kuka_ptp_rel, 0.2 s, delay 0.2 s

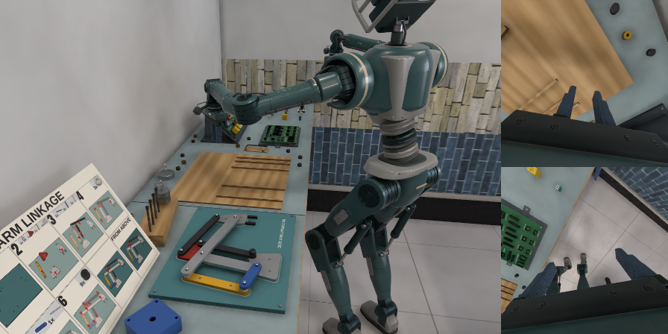R joints 89 43 -76 80 -93 103 -143, 537 -263 241, 0 0 -100, 0 -100 0, 110. L joints 59 62 -56 80 -105 93 -83, 485 447 111, -1 0 -100, 99 -11 -1, 32. Torso joints 428. Base. Camera -779 1165 652, 74 -52 -42, -58 -82 -1

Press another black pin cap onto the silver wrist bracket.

R: PTP_REL {A1 0.00, A2 0.09, A3 0.02, A4 0.13, A5 0.02, A6 0.00, A7 0.04}
L: PTP_REL {A1 -0.01, A2 0.08, A3 0.02, A4 0.15, A5 0.02, A6 0.01, A7 0.08}
SET_base({forward 4.5, left -4.3, turn_left -6.02})
